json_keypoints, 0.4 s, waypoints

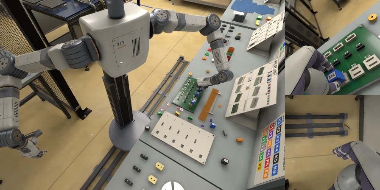R 62 -582 102, -66 24 -71, 67 -24 -71, 96, tips 15 -12 123, 21 106 124, 4 106 125, -13 107 122, -28 104 102. L 330 438 61, -1 0 -100, 94 34 -1, 7, tips 15 -31 124, 15 -62 125, 6 -45 63, -10 -43 56, -22 -42 51. Base. Camera 672 -330 910, -51 37 -78, 61 79 -2
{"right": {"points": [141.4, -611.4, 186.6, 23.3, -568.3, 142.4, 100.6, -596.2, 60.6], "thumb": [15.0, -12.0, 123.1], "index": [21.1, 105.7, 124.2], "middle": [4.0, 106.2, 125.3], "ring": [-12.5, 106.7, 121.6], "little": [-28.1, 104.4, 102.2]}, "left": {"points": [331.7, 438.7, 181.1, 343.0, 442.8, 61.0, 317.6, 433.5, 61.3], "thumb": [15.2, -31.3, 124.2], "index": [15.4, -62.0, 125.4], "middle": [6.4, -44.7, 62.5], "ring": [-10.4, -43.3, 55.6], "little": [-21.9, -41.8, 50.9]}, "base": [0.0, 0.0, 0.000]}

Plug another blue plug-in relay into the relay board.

{"right": {"points": [141.4, -611.5, 186.4, 23.3, -568.4, 142.3, 100.6, -596.3, 60.4], "thumb": [14.9, -11.9, 123.1]}, "left": {"points": [331.7, 439.1, 173.7, 339.6, 442.1, 53.6, 320.8, 435.2, 53.8], "thumb": [16.2, -44.3, 120.3], "index": [17.5, -48.6, 121.2], "middle": [6.4, -44.7, 62.4], "ring": [-10.6, -43.6, 55.3], "little": [-21.3, -41.1, 51.1]}}
